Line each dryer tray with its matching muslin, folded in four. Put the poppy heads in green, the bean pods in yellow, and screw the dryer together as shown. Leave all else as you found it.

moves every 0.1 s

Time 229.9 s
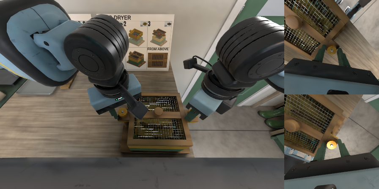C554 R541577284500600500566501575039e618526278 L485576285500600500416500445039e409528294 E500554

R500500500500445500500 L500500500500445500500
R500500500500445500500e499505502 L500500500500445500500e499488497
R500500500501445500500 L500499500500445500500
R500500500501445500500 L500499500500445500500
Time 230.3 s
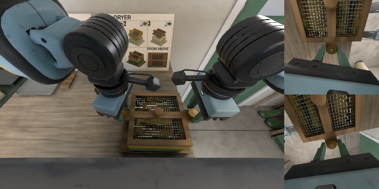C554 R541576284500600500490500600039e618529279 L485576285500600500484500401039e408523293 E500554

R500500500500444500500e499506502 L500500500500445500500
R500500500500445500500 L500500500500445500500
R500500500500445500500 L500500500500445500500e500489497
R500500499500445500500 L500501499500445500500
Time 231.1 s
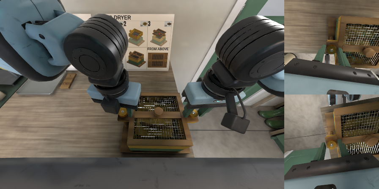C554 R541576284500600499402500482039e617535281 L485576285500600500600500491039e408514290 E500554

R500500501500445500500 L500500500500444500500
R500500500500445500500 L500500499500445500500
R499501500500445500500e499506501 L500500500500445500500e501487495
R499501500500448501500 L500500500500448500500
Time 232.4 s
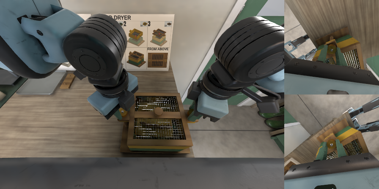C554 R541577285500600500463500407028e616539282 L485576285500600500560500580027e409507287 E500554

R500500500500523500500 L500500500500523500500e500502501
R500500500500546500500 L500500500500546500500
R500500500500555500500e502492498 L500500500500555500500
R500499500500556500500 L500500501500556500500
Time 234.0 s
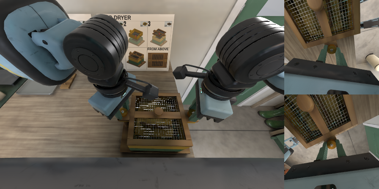C554 R541577284500600500536500593027e618528279 L485576285500600500440500420027e408526293 E500554

R500499500500556500500 L501500499500556500500
R500499500500556500500e500491498 L501500499500556500500
R500499500500557500500 L501500499500556500500
R500499500500554500500 L501500499499554500500
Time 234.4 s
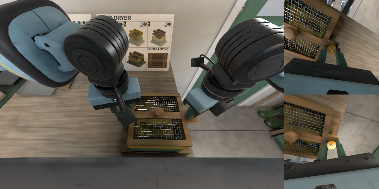C554 R541577284500600500593500537027e618525278 L485577286500600500401500489027e409530294 E500554

R500500500500481500500e499503501 L500500500500481500500e500496500
hold
hold
hold
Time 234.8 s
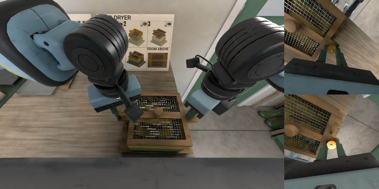C554 R541577284500600500581500559027e618525278 L485576286500600500407500463027e408529294 E500554

hold
L500500500500516500500
L500500500500531500500
L500500500500537500500
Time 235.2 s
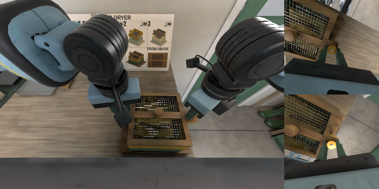C554 R541577284500600500580500559027e618525278 L485576286500600500400500491027e409530294 E500554

L500500500500492500500
hold
hold
hold
hold
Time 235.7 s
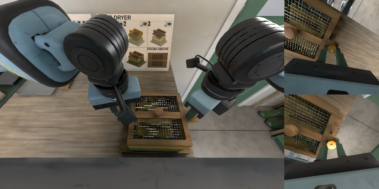C554 R541577284500600500580500560027e618525278 L485576286500600500402500478027e409531294 E500554

R500500500500516500500 L500500500500516500500e500500500
R500500500500531500500 L500500500500531500500
R500500500500538500500 L500500500500537500500
R500500500500539500500 L500500500500538500500e502505501
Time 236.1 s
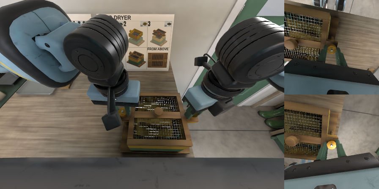C554 R541577284500600500596500528027e618524278 L485576286500600500401500514027e409532294 E500554

R500500500500539500500e500493498 L500500500500538500500
R500500500500537500500 L500500500500536500500
R500500501500525500500 L499500500500524500500
hold
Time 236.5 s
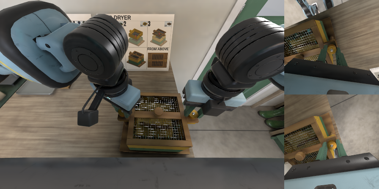C554 R541577284500600500599500483029e618522277 L485576286500600500417500555028e409533295 E500554

hold
hold
R500499500500501500521 L500500499500503501522
hold
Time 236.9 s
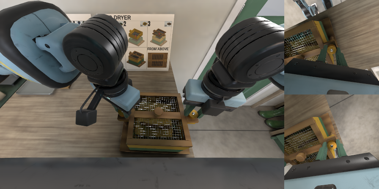C554 R541577285500600500598500481036e618522277 L485576286500600500418500557033e409533295 E500554

L500499500
hold
R500493500 L500493500
R500481500 L500480500
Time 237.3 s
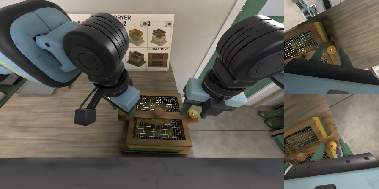C554 R541575284500600500598500480050e618522277 L485575286499600500419499558050e410533295 E500554

R502471501 L498471500
R507466500 L494468500
R516467500 L485469500e482468487
R526471500 L475470500e472470482
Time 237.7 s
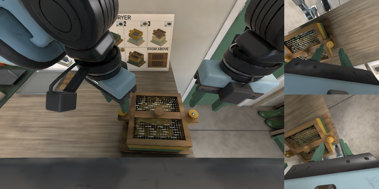C554 R544562285500600500598500480050e620517273 L482562286500600500419499558050e407523292 E500554

R534475499 L466472501e467478478
R538479498 L462478502e463485475
R534482499 L465482502e467491477
R526487499 L473487501e477498484
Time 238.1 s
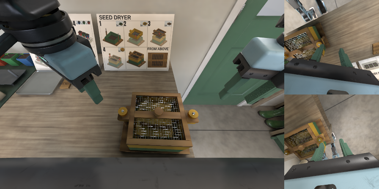C554 R559552284499600500598501480050e630518261 L467552286500600501419500558050e392516282 E500554

R516493500 L484493501e487500491
R507498500 L493497501
hold
hold
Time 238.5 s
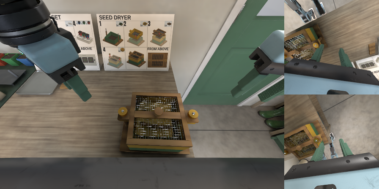C554 R563550284500600500598500480050e632519258 L462550287500600500419499558050e389516280 E500554

hold
hold
hold
hold
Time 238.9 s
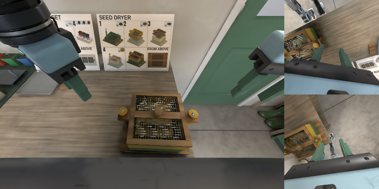C554 R563550284500600500598500480050e632519258 L462550287500600500419499558050e389516280 E500554

hold
hold
hold
hold
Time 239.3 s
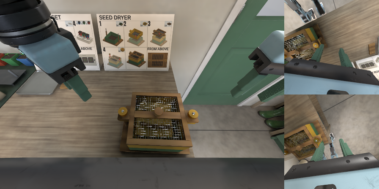C554 R563550284500600500598500480050e632519258 L462550287499600500419499558050e389516280 E500554

done
